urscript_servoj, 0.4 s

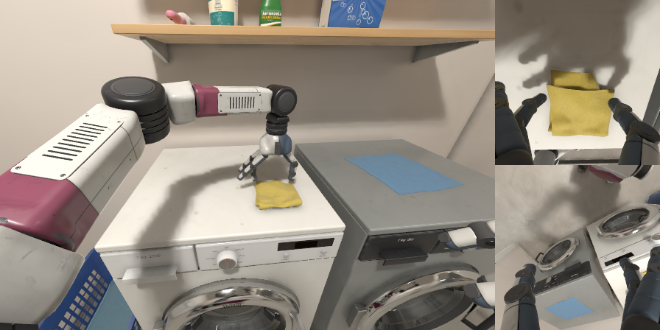R joints 160 39 87 114 121 92 146, 519 -120 1051, 16 6 -98, -35 94 0, 126, tips 0 -76 145, 23 103 129, 0 74 147, -23 103 129. L joints 142 39 66 72 -70 -87 157, 734 312 894, 0 0 -100, 63 -78 0, 97, tips 0 58 145, 23 -103 129, 0 -56 147, -23 -103 129. Torso joints 59. Camera 289 57 1211, 68 55 -48, 63 -78 0
servoj([2.7994, 0.6808, 1.5250, 1.9980, 2.1056, 1.6070, 2.5565]) # right
rq_move(0) # right
set_thumb([0.000, -0.076, 0.145]) # right
set_index([0.023, 0.103, 0.129]) # right
set_middle([0.000, 0.074, 0.147]) # right
set_ring([-0.023, 0.103, 0.129]) # right
servoj([2.4848, 0.6841, 1.1467, 1.2492, -1.2274, -1.5197, 2.7433]) # left
rq_move(59) # left
set_thumb([0.000, 0.058, 0.145]) # left
set_index([0.023, -0.103, 0.129]) # left
set_middle([0.000, -0.056, 0.147]) # left
set_ring([-0.023, -0.103, 0.129]) # left
set_torso([0.059])

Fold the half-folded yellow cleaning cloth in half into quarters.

servoj([2.4939, 0.6879, 1.1502, 1.2696, -1.2259, -1.5254, 2.6683]) # left
rq_move(80) # left
set_thumb([0.000, 0.050, 0.145]) # left
set_middle([0.000, -0.048, 0.147]) # left
